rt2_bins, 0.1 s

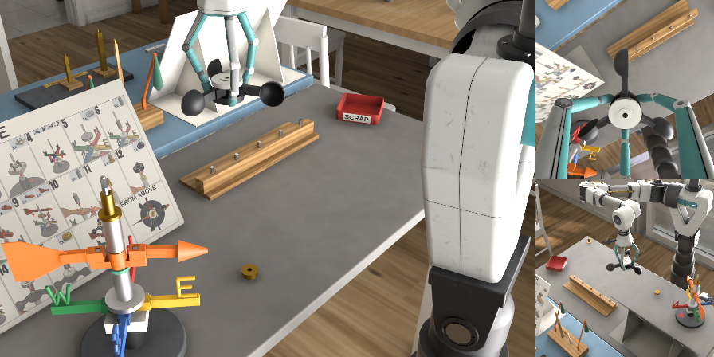R 503 -140 1011, 0 1 -100, -94 -33 0, 50, tips 0 -30 198, 26 16 199, -28 17 199. Base. Camera -71 625 1462, 45 -70 -55, -84 -54 0

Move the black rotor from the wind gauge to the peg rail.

0 132 110 119 128 128 119 204 128 128 128 128 128 128 128 128 128 128 128 128
